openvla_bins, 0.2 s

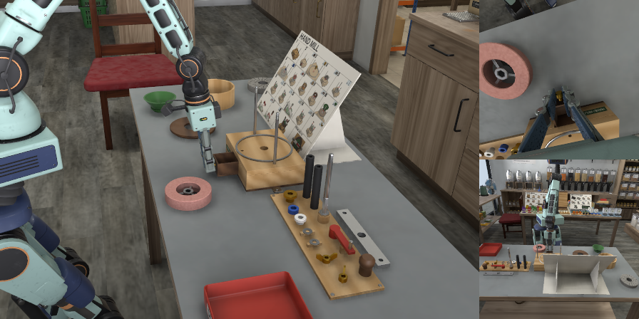R -83 7 1377, 12 85 52, -26 -48 84, 16. Base. Camera 1521, 2 -87 -49

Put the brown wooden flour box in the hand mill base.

140 127 131 128 128 128 0 128 128 128
